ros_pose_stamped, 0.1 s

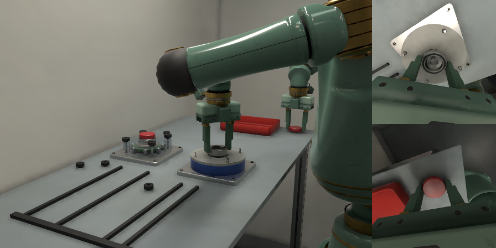R 290 -468 841, 0 0 -100, -100 9 0, 49. L 393 51 889, 0 0 -100, -66 -75 0, 53. Base. Camera 5 981 1195, 45 -86 -24, -89 -46 0
right_pose: {position: {x: 0.2898, y: -0.4680, z: 0.8407}, orientation: {x: 0.675, y: -0.738, z: -0.001, w: 0.000}}
right_gripper: {position: 0.0487}
left_pose: {position: {x: 0.3927, y: 0.0510, z: 0.8891}, orientation: {x: 0.935, y: -0.355, z: -0.001, w: 0.002}}
left_gripper: {position: 0.0530}
base: {forward: 0.0000, left: 0.0000, turn_left: 0.000}

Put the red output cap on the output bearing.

right_pose: {position: {x: 0.2897, y: -0.4682, z: 0.8403}, orientation: {x: 0.675, y: -0.738, z: -0.001, w: 0.000}}
right_gripper: {position: 0.0388}
left_pose: {position: {x: 0.3917, y: 0.0513, z: 0.8880}, orientation: {x: 0.935, y: -0.355, z: -0.001, w: 0.002}}
left_gripper: {position: 0.0432}
base: {forward: -0.0001, left: 0.0000, turn_left: 0.000}
